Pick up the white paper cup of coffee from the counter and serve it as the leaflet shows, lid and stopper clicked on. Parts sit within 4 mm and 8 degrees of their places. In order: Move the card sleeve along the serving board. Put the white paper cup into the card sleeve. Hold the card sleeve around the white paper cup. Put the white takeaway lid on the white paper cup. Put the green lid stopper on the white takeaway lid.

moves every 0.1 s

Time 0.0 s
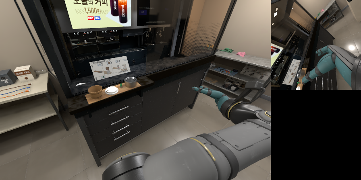C535 R565562336434501575568541560081t513490603i518589604m503590605e503559261

R500500501
Rt500499500i500502500
Rt500493497i500508496m500505498
Rt499487493i500515491m500512493
Rt500483489i500518488m500516490
Rt499486489i500515489m500515489
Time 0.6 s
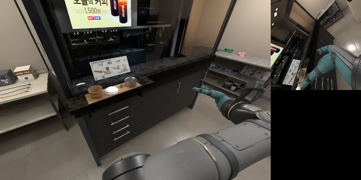C535 R565562336434501575568541560081t512478597i518600599m503600599e503559261

Rt499491492i500511491m500510492
Ri500508492
Rt500498498i500506494
Rt502499499i500504495m500501499
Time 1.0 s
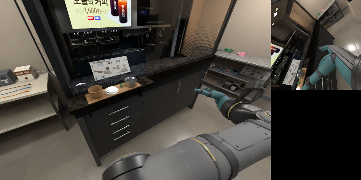C535 R565562336434501575568541560081t511469589i517609593m503610592e503559261

Ri500503495
Ri501503496
hold
Ri500499500 B501502498
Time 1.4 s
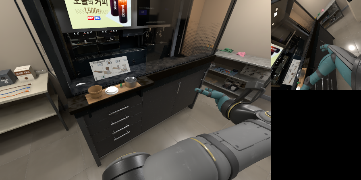C535 R565562336434501575568541560081t513469589i518612589m503611591e503559261

B504508493
B508516486
B513523479
B517530472
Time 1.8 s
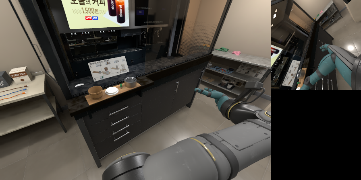C535 R565563336434501575568541560081t513469589i518611590m503611591e503559261

B521537466
B525544460
B528549455
B530553451
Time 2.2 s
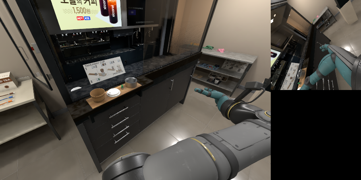C535 R565563336434501575568541560081t513469589i518611590m503611591e503559261

B533556447
B535558445
B536560444
B536561443
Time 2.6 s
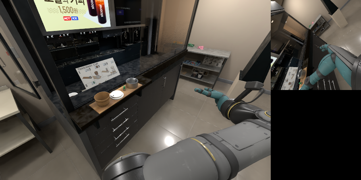C535 R565562336434501575568541560081t513469589i518611590m503611591e503559261

B535560443
B534559445
B533557447
B531553450
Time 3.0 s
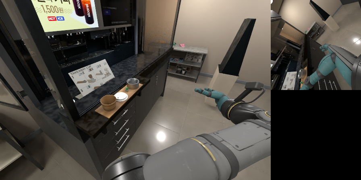C535 R565562336434501575568541560081t513469589i518611590m503611591e503559261

B528549455
B525544460
R501500502 B522538465
B518531471
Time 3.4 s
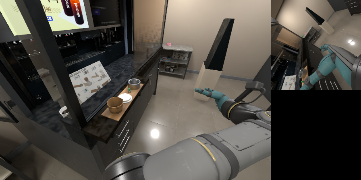C535 R566562336434501575569541560081t513469589i518611590m503611591e504558261

B513524477
B509517484
B505509492
hold
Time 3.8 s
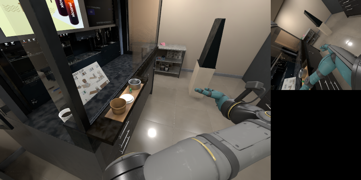C535 R566562336434501575569541560081t513469589i518611590m503611591e504558261

hold
hold
hold
hold
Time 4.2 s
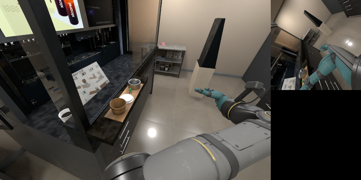C535 R565562336434501575568541560081t513469589i518611590m503611591e503559261

hold
R494502503500499498500t499503502i500495503m500497502
R486504505499498496500t499508507i500493505m500495504
R476508507499496493500t500509507m500495504
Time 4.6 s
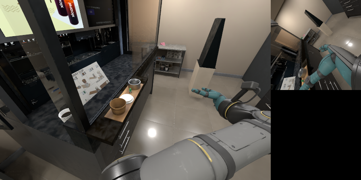C535 R563563337433503574569539561081t512473593i518605593m503607594e502559260

R467512510498495490500t500502502i500496503m500495504
R455516513498493487500t500499500i500496503m500495504
R445519515497491484500t500499499i500496503m500496503
R437521517496490482500t500502501m500497502e469521481
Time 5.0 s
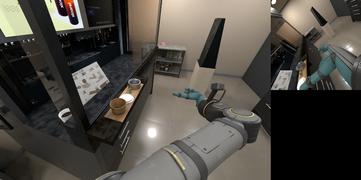C535 R547569341428515568569530566081t513475594i517601597m503602598e495563255

R433523518496490480500t500503502e469524481
R431524519496489480500t500503502e471525481
R430524519496489480500t500503502i500496502m500497501e475525480
R430524518496489480500t500501500i501500500m500500501e479525481
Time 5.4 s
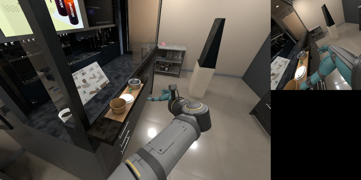C535 R523578347426536558566517573081t513479597i517598598m503599599e485571249

R431524518496489480500t500503501i500498501m500499500e483524482
R432524518497489480500t500499500i500502499m500501500e487521485
R435523518497490481500t500499500e490517488
R443520516497491483500e492513492
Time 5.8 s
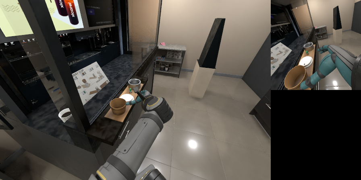C535 R501587352431555547559505580081t513479597i518599598m503600599e479579243

R452516513498492487500e494509495
R464511510498494490500
R475508507499496493500
R486504505
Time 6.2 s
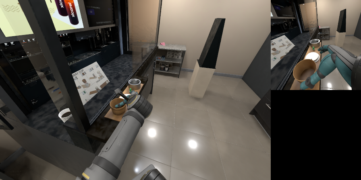C535 R489591355435564542554500584081t513479597i518600598m503600599e478582242

hold
R498500502
hold
hold
hold
R501500501
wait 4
R501500502
hold
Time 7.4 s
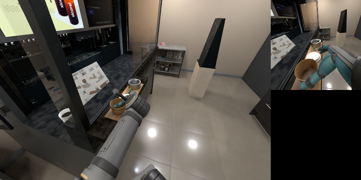C535 R488591355435564541554500584081t513479597i518600598m503600599e478582242

hold
hold
R498503503t500502501i500498501m500497501
R495508505i500499500m500499500
R491515507t500506503i500497502m500498501
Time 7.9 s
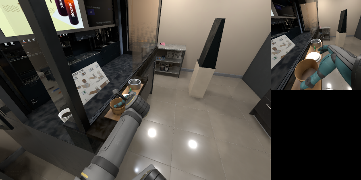C535 R487592356435564541554500584081t513480598i518599598m503599600e478582242

R488520509t500501501i500502499m500501500
R487523510t500502501i500499500m500499500
R488523509t500499499i500499501m500498501e498501501
R490520507t500502501i500497502m500495503
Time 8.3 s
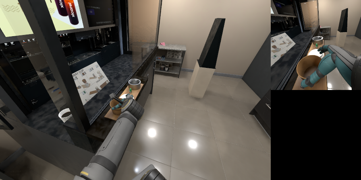C535 R483600359435564541554500584081t513482599i518598598m503598600e478581242

R493515506t500502502i500498502m500496503
R496509504t500503502i500496503m500496503
Rt500502501i500496503m500495503
Rt500506503i500494504m500495503
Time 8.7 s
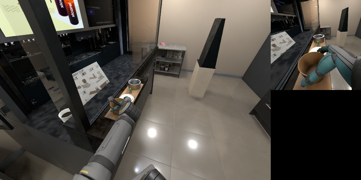C535 R481603360435564541554500584081t513485601i518595602m503593604e478582242

Ri500493503m500495501
Rt500502501i500497501m500494500
Rt500500499
Rm500494500
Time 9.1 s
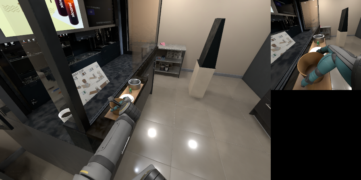C535 R481603360435564542554500584081t512484601i518591603m503586605e478582242

R500501501499500500500m500494500
Rm500494500
Rt501500500m500494500
Rt501503501i499496501m500499500
Rt500508503i499494502m500499501
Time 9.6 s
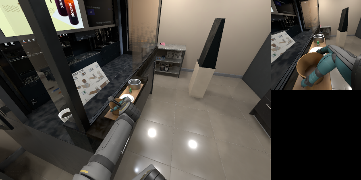C535 R481604360436564541554500584081t513484600i518588604m504581605e477582242

Rt500512503i499493502m500497500
Rt500511503
R500497501m500496500
R500491502t499508502i499493502
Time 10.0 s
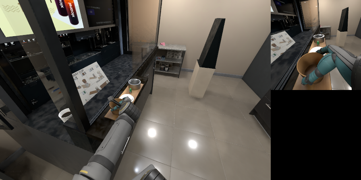C535 R481603360436565541554500584081t513488602i518588605m503581605e477582242

R501480502
R501468503e497499507
R504464512500503500500e495495516
R509468527500506500500e494489528
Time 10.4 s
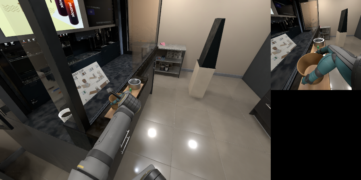C535 R482593362436565542555500583081t513488602i518587605m503582605e477581245

R515478543500510500500t498506501m501494500e495483539
R519488554500513500500e496482547
R521495560501514500500e496485551
R521499562501515500500e497489554
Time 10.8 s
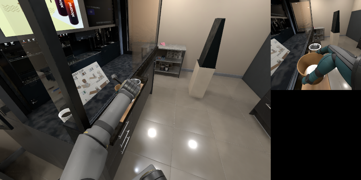C535 R488589380443565550567500575081t513489602i518587605m503582605e475575260

R521500563501515500500e497495556
R521500563501515500500e497501559
R521499563501515501500e497508561
R521500562501515501500e498514563
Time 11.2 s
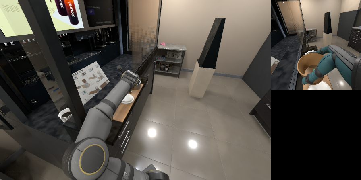C535 R495588401453565560578500562081t513489602i518587605m503582605e474574279

R521500559501514500500
R519501555501513500500
R516502546501511500500
R512502534501508500500t497505501
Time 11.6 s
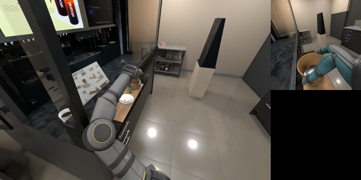C535 R501588419462565566587500550081t513489602i518587605m503582605e475580299

R508502521500505500500
hold
hold
R500500501
hold
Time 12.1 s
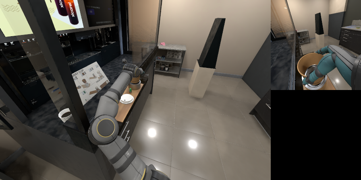C535 R503589422464565567588500547081t511488602i518587605m503582605e477583305

Rt500505501
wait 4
R500499500
hold
hold
R501503501
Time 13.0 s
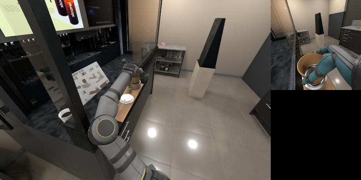C535 R503588422464565567588500547081t512488602i518587605m503582605e477583305

R502507503
R502510503500500501500
R502511503
R502510502
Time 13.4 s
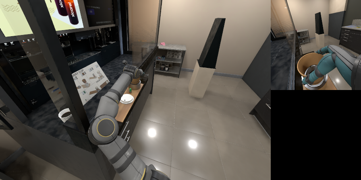C535 R503591423463564567588501547081t512488602i518587605m503582605e476583305

R501509501t500503500i499495501m501495500
Rt500501500i500499500m500498500
Rt500499500i500501500m500501500
Rt500499500i500502500m500502500
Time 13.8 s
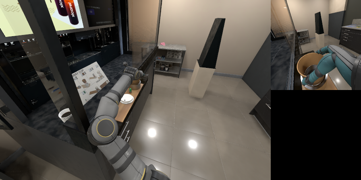C535 R503593423464564567588500547081t512486601i519587605m503582605e476584305

R499502501500500500500t500499499i499503499m500503500
Rt500499499i499503499m500503500
Rt498496497i499507496m500507499
Rt505490494i500511493m500515494
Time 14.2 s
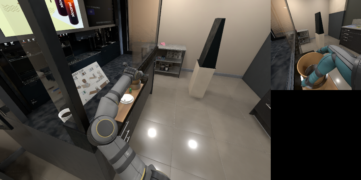C535 R503594423464564567588500547081t512484600i518591603m503587605e476584305

Rt503491494i500510493
Rt501496498i500508495
Rt499501501i500501498
Rt499504503
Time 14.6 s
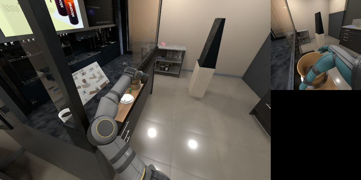C535 R503594423464564567588500547081t514476597i518600598m503600600e476584305

Rt499503501m501500500
hold
hold
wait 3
R502495498
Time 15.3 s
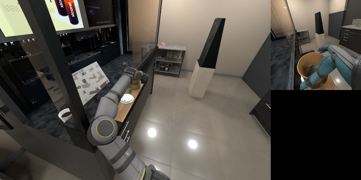C535 R503594423464564567588500547081t513479598i518599598m504600600e476584305

R504490494
R507481487
R510473480500498500500
R511467470500495500500
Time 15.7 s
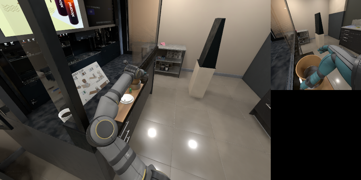C535 R505588419463564567588500548081t513479598i518599598m504600600e477581302

R511465460500490500500e509472466
R510464449500486500500e513468456
R510464442500482500500e519467450
R510465438499479500500e522470449
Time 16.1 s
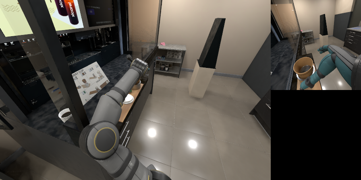C535 R508576403454564562580500560081t513479598i518599598m504600600e480571288

R510466437499478500500e522477454
R510465437499478500500e520483461
R509465437499478500500e517488468
R509464438500478500500e515491475
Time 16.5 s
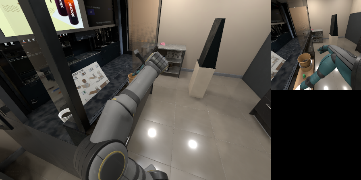C535 R511564381440564549563500578081t513479598i518599598m504600600e487564274

R508466440500479501500e515493481
R507469447500481500500e514494486
R506474456499484500500e512495491
R504481468499488500500
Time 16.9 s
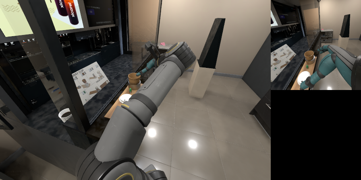C535 R513553362431564535545499590081t513479598i518599598m504600600e491562268

R503487478499492500500
R501492488500495500500
hold
hold
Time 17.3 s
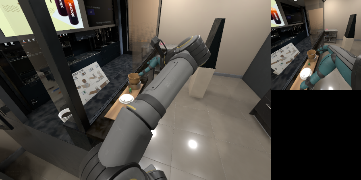C535 R513550356429564529538499593081t513479598i518599598m504600600e493561267

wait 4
R499500502
hold
hold
hold
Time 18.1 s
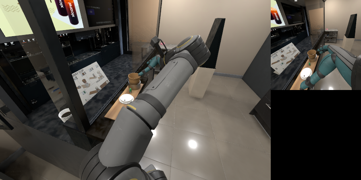C535 R513550356429564529538500593081t513479598i518599598m504600600e493561267

hold
B500502499
B499507497
B498513493
B498521489
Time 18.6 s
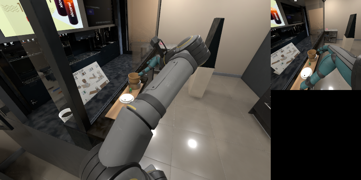C535 R513550356429564529538500593081t513479598i518599598m504600600e492561267

B498528486
B497535482
B496541479
B495547476
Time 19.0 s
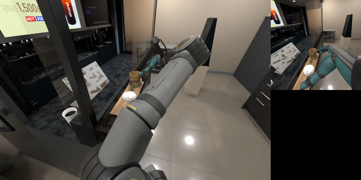C535 R513550356429564529538500593081t513479598i518599598m504600600e492561267

B495553474
B495558471
B495562469
B494565467
